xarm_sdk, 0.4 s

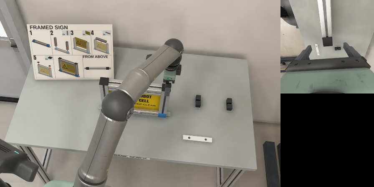R 558 -260 289, 0 0 -100, 100 0 0, 110. Camera -267 -197 1475, 54 4 -84, 10 -99 2
arm.set_servo_cartesian([557.9, -260.2, 289.3, 179.8, 0.1, 90.0])
arm.set_gripper_position(850)

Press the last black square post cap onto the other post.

arm.set_servo_cartesian([516.4, -297.8, 324.9, 179.9, 0.1, 90.0])
